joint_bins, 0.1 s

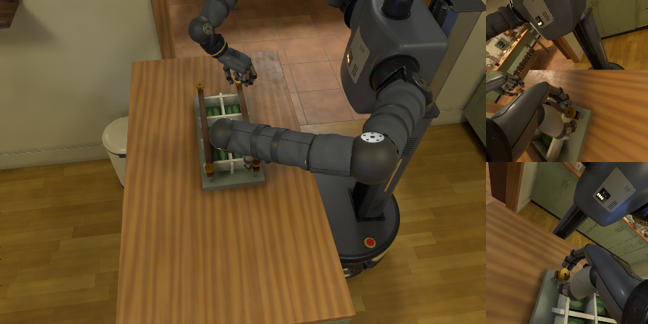R joints 110 15 -118 78 -34 93 57, 460 -63 90, 0 -1 -100, -99 11 0, 33, tips 15 23 124, 24 71 126, 7 71 125, -10 41 66, -21 39 60. L joints -57 125 48 96 145 -81 -104, 436 267 92, 0 0 -100, 62 78 0, 33, tips 14 -23 124, 23 -71 125, 6 -71 125, -10 -40 66, -21 -39 60. Torso joints 645. Base. Camera 512 916 930, -4 -61 -79, -100 7 0

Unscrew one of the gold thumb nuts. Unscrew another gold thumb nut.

134 138 121 139 137 103 156 87 128 128 128 128 128 128 128 128 128 128 128 128 128 128 128 123 140 132 124 120 111 99 89 128 128 128 128 128 128 128 128 128 128 128 128 128 128 128 129 128 128 128
